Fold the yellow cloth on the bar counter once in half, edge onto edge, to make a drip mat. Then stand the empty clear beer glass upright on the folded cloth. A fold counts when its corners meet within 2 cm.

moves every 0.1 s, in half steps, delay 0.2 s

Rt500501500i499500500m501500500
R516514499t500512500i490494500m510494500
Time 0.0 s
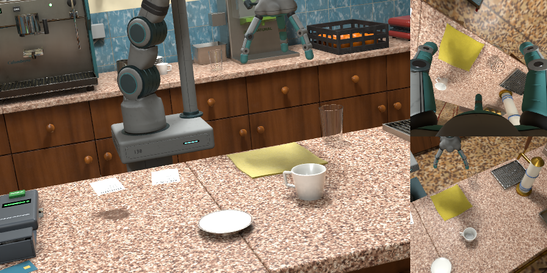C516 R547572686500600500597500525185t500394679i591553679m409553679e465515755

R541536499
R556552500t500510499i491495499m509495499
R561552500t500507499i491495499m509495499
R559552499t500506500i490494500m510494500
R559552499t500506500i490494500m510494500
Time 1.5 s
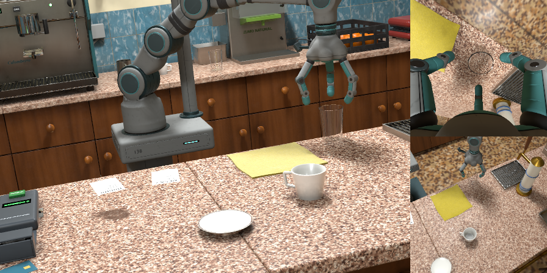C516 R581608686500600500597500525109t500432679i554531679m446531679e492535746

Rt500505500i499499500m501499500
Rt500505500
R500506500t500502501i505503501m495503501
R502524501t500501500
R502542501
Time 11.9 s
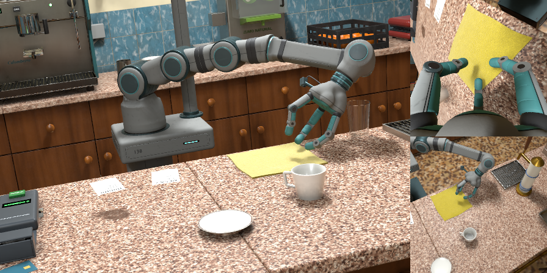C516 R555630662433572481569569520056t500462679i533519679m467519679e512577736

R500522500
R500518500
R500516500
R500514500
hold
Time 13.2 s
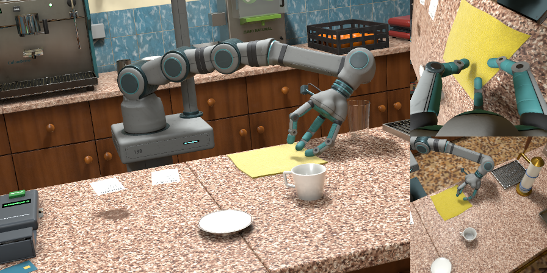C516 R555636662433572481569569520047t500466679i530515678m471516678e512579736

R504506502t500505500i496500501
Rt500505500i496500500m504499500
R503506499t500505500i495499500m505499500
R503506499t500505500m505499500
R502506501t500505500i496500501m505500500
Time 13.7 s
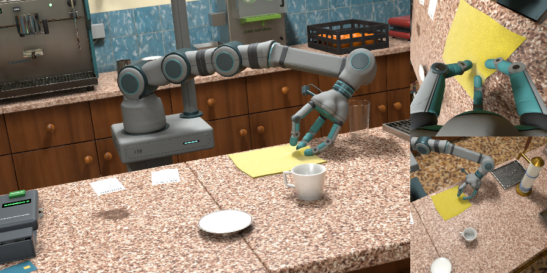C516 R556637662433572481569569520033t500475679i524512678m476512679e513582736

R502506501t500505500i496500501m505500500
R502506501t500505500i496500501m505500501
R502506501t500505500i495500501m504500501
R502506501t500505500i495500500m504500500
R502506501t500505500i495500500m505499500
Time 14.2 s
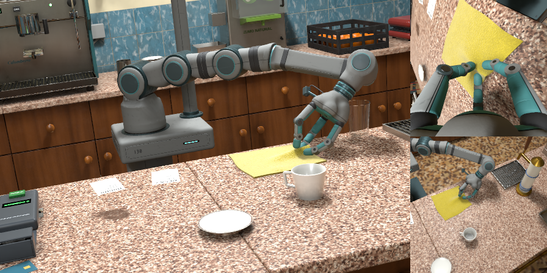C516 R556637662433572481569569520019t500482679i519508679m482508679e513584736

R502506501t500505500i495500500m505499500
Rt500505500i495500501
Rt500506500i495500501m506499500
Rt500506499i494499499m507499499
Rt500501499i493499499m503501499
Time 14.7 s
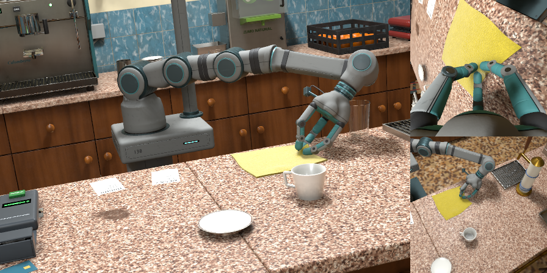C516 R557637663433572481569569520009t500488680i514505680m485506680e514586736

Ri492498499
R500506500i492498499
R498500499502500492500t500505498i493499497m508499497
R496496498505500482500t500511495i487496491m515495492
R495492497508500477500t500516492i480492486m522491488e470390500
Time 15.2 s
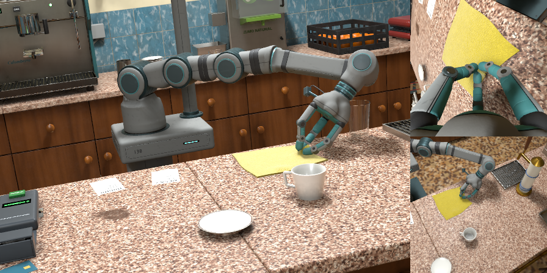C516 R557637663435573481570568520006t500488679i511503681m485505680e513583736

R496490500507500479500t500515491i479489484m523489485e470406500
R496486500509500473500i480489485
R494480499510500464500
R490476497512500456500
R489478499515500454500i480490486
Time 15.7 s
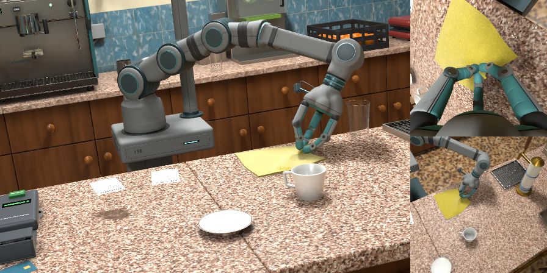C516 R556635662455588487585547525002t500492678i509504679m487506679e503555736

R488480496515500454500
R487482495513500453500
R485482494513500453500
R484486496513500453500
R484490496515500454500
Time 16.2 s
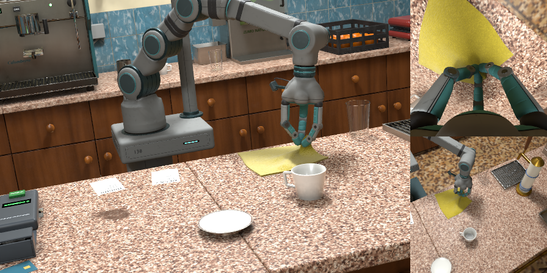C516 R554630662497600499596503528002t500492678i509504679m487507680e484533737

R485488494515500454500
R485490494515500454500
R484492496513500453500
R482494495513500453500
R482492495515500454500
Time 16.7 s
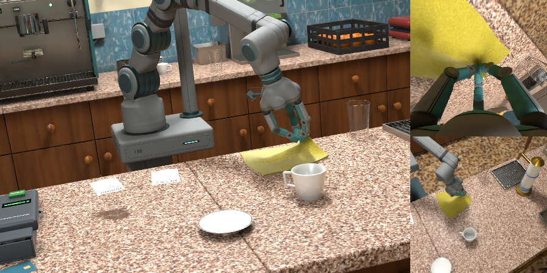C516 R552628661540591511587458525002t500493677i509504679m487507680e469524735

R482494495515498454500
R484496496516498452500
R484498496516498452500
R482498495515498454500
R482498495514500451500
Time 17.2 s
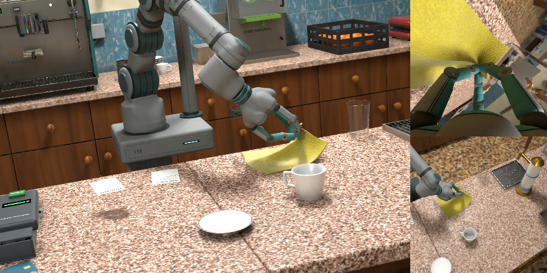C516 R548625660575563521561422518002t500493677i509504679m487507680e459525727

R484496496514500451500
R484498496516498452500
R484498496514498451500
R486500497512500459500
R492500498508500477500
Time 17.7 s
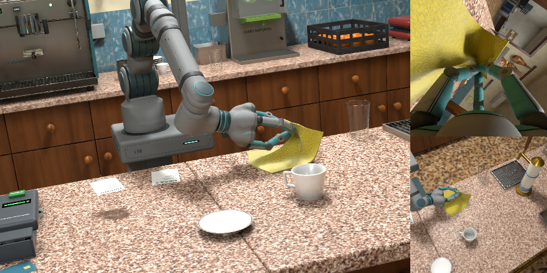C516 R544623659594522527521402506002t500494677i509505679m487508680e454535713

hold
hold
hold
hold
R501500503
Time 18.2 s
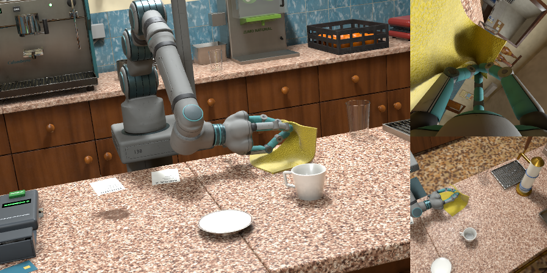C516 R544623658595511527511401503002t500494677i509505679m487508680e454539709

hold
hold
hold
R500500500
hold
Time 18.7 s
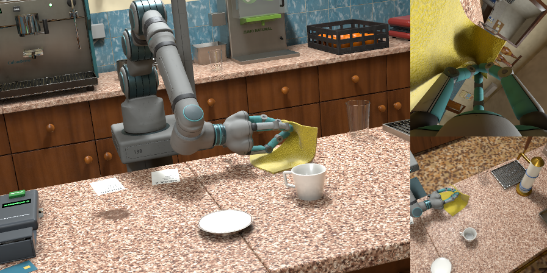C516 R544623659595511528511401503002t500494677i509505679m487508680e454539710

hold
hold
hold
hold
hold
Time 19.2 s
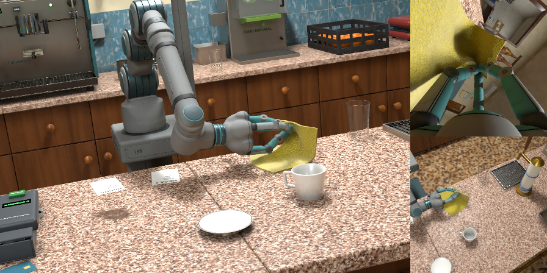C516 R544623659595512528511401503002t500494677i509505679m487508680e454539709

hold
R496498503500512496500
R492494503502522492500
R492492503503526490500
R492490503501528489500
R492492503501528489500
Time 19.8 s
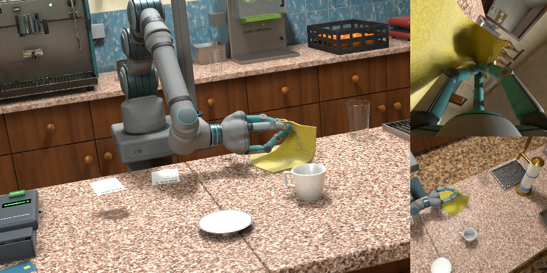C516 R543622659599507515506400501002t500494677i509505679m487508680e452536712

R492494503500526491500
R495498502501516494500
hold
R500498500
hold
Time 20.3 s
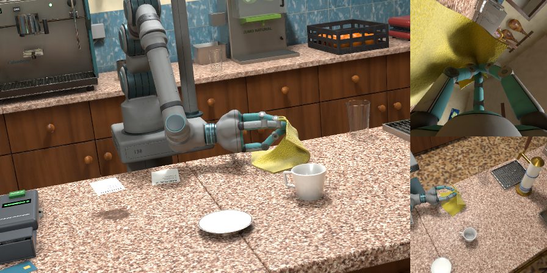C516 R541620658600500497500400500002t500494677i509505679m486508680e450532716

hold
hold
hold
hold
hold
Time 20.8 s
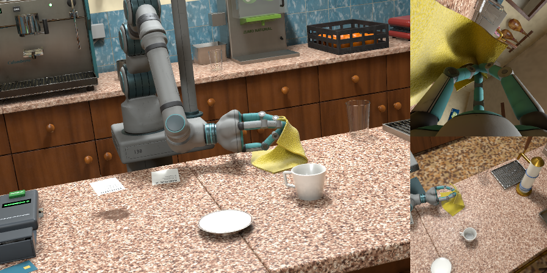C516 R541620659600500497500400500002t500494677i509505679m486508680e450532716

hold
hold
hold
hold
hold
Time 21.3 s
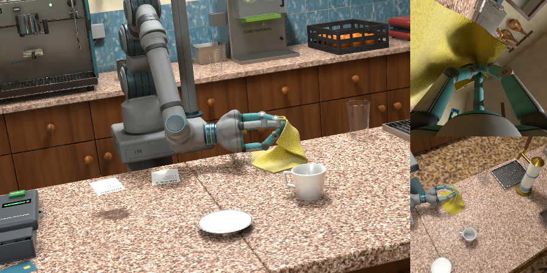C516 R541620659600500497500400500002t500494677i509505679m486508680e450532716

hold
hold
hold
hold
hold
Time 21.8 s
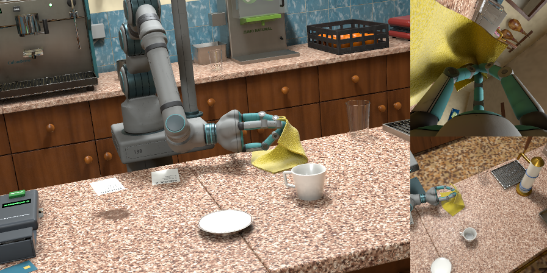C516 R541620659600500497500400500002t500494677i509505679m486508680e450532716

hold
hold
hold
hold
hold
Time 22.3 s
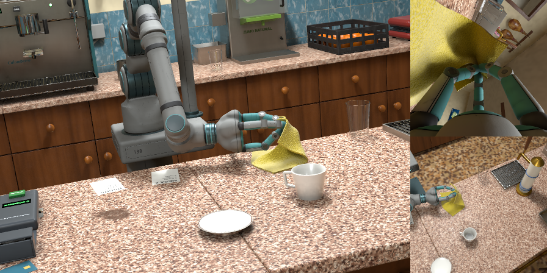C516 R541620659600500497500400500002t500494677i509505679m486508680e450532716

hold
R488504494498486504500
R472510488498474508500
R464516483500472513500
R461518484498476517500
R460520486497486519500
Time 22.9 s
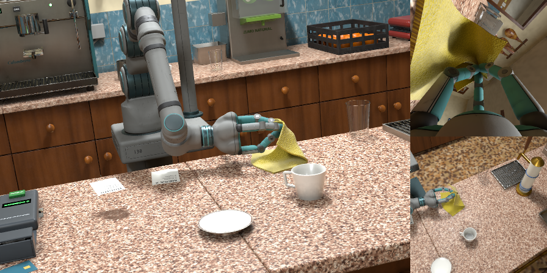C516 R536622657599506512506400501002t500494677i509505679m486508680e449536712

R464522488496496521500
R471522491495498527500
R478520495495500531500
R487518495494500533500
R492518498494500533500
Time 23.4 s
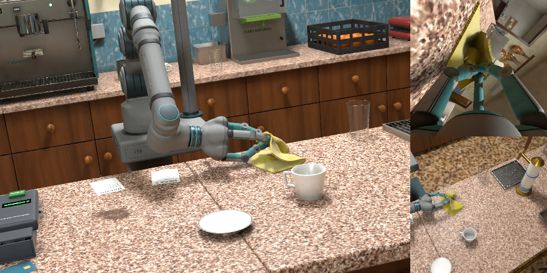C516 R527629654594528518527404505002t500493677i509504679m487507680e447533713

R496518500494500533500
R496516498492500532500
R496510498496500521500
R500502500
hold
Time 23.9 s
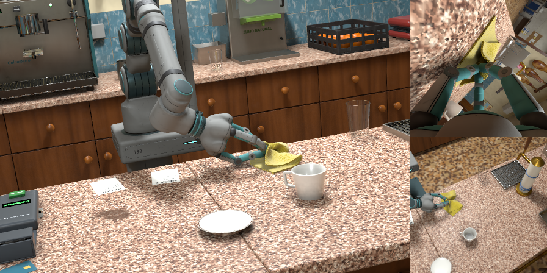C516 R525634654584552516551415510002t500493678i509504679m487508680e449527720

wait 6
Rt500510494i483492488m519489487
Rt500498498i496499495m507495493
Rt500484501i510507499m494503498
Rt500482501i515510500m489506499
Rt500482502i516512502m487508501
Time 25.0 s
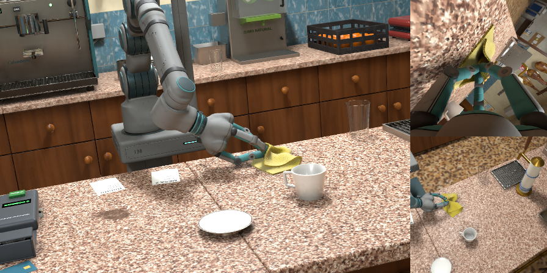C516 R525634654583553516552415510003t500491677i510503677m487507679e449527720

R498502499t500487502i510507502m491505502
R497506501t500489502i503503501m497502501
Rt500491502i500500501
R497506501500500500500t500492502
R497504501500500504500
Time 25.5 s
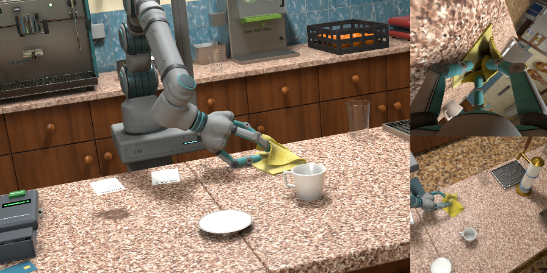C516 R525633653583554515553416510036t500474678i525515679m475514679e449527721

R499500502499500506500t500494501
R499496502499500506500
R494494499499500506500
R480494494500500504500t500498500i498499499m502499499
R472490492499500506500t500505498i492495496m507496496
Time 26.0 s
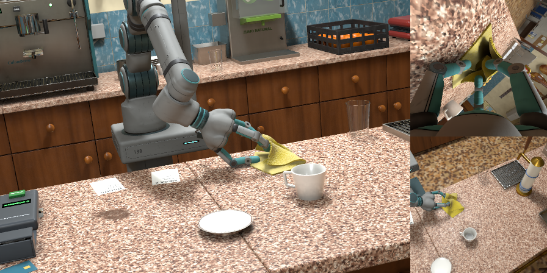C516 R525632653580558515557419511039t500469679i525514679m475514679e449525723

R468486492497500510500t500512496i486492493m513492493
R476472494497500519500t500517493i482489489m518490490
R486458497494498533500i486492492
R501448498491498543500t500493504i512507506m489507506
R512450502491500547500
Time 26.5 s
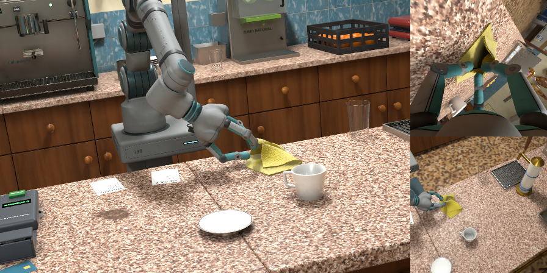C516 R518628652572568514567427512007t500482674i509505671m490506671e448520730

R522460505491500547500
R529470506491500547500
R536482510491500547500
R544490512489500546500
R548498512490500545500
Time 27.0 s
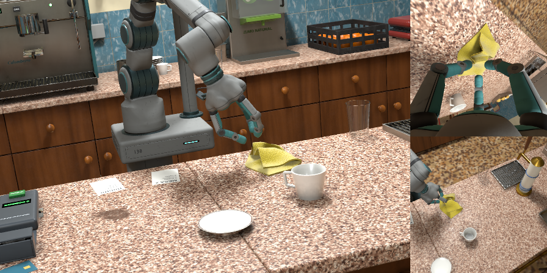C516 R521618652537593508591462517035t500472679i523513678m477514678e456517739

R550502513490500545500
R537502511492500537500
R518500505
hold
hold
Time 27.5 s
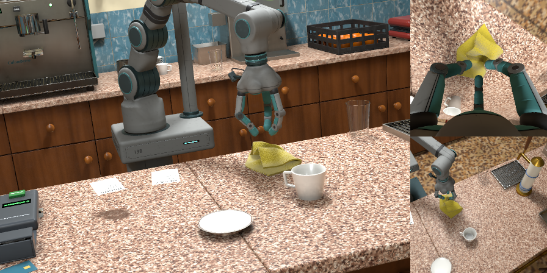C516 R531618655500600500598500519035t500472679i524514679m477514679e469522739

R501514498498498512500t500488500i511506500m489506500
R504526497494496524500t500476500i521512500m479512500
R505534498493494530500t500475500i522513500m477513500
R506530497493492530500
R505534498493492530500
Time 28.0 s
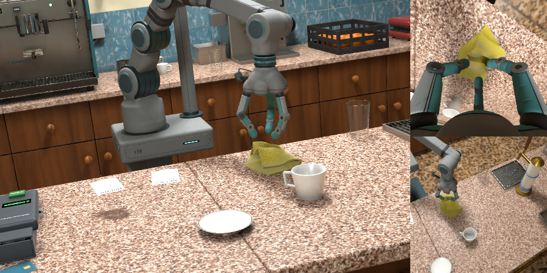C516 R531622654488599497597512520066t500456679i537521679m464521679e475526737

R504532497491494529500i503502500
R505536498491494529500
R505536498493494526500
R503532499495496518500
R501524498
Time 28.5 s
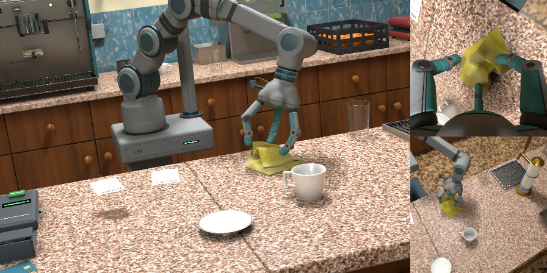C516 R531630653464593490589538524091t500445679i547527679m452528679e485535735

R500514500
hold
hold
R496506500t500498500i502503501m497503501
R491506500t500486500i513510501m485510501
